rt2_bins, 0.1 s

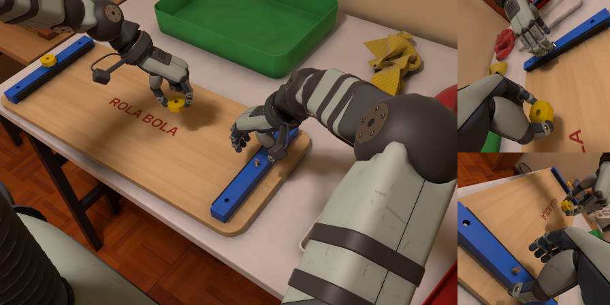R 489 98 834, 0 -1 -100, -3 100 -1, 53, tips 12 6 104, 18 72 105, 3 72 105, -10 72 102. L 488 281 867, 0 0 -100, -54 84 0, 17, tips 12 -20 104, 12 -60 105, 5 -38 53, -9 -36 47. Base. Camera 39 -258 1485, 49 45 -75, 61 -79 -8

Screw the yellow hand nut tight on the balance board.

0 128 118 137 129 128 127 88 128 128 128 128 128 128 128 128 128 128 128 128 128 128 128 128 128 128 249 128 128 128 128 128 128 128 128 128 128 128 128 128 128 128
